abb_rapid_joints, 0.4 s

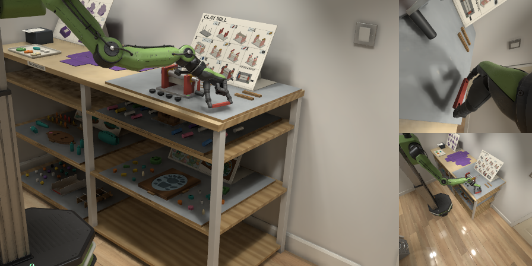R joints 23 32 63 -48 -8, 575 -536 46, -6 -56 -83, 99 -11 0, 56, tips 15 -2 125, 15 94 126, 6 45 62, -10 43 56. Torso joints 818. Base. Camera -656 -1830 652, 61 70 -38, 76 -65 3
MoveAbsJ [22.9,31.6,62.8,-48.4,-8.2], vmax, fine, tool0;
g_MoveTo 56.3;
Set_thumb [15.4,-1.6,125.0];
Set_index [15.2,94.0,125.6];
Set_middle [6.4,45.4,62.4];
Set_ring [-10.0,42.8,55.7];
Set_torso [818.0];
Set_base [0.0,0.0,0.0];

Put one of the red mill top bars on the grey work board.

MoveAbsJ [23.7,30.8,57.4,-43.7,-8.8], vmax, fine, tool0;
g_MoveTo 40.8;
Set_thumb [16.0,13.8,126.1];
Set_index [15.4,79.7,127.0];
Set_ring [-10.0,42.8,55.6];
